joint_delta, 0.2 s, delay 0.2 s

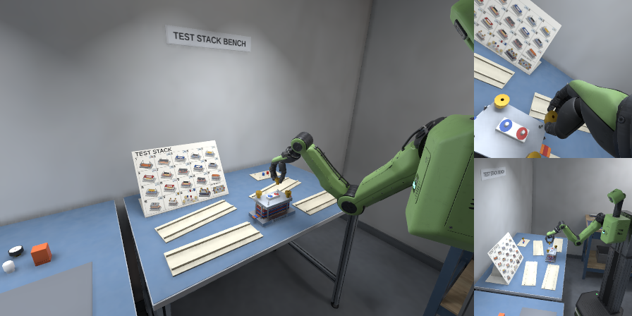R joints 28 17 112 -107 25, 556 -283 153, 1 -1 -100, 88 -47 1, 20, tips 15 30 124, 24 65 125, 6 65 125, -10 43 55. Torso joints 699. Base. Camera 228 569 559, 51 -79 -32, -84 -54 1

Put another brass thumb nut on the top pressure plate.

R471501499535509485t501515495i499492497m500493497r500500501 B500500500
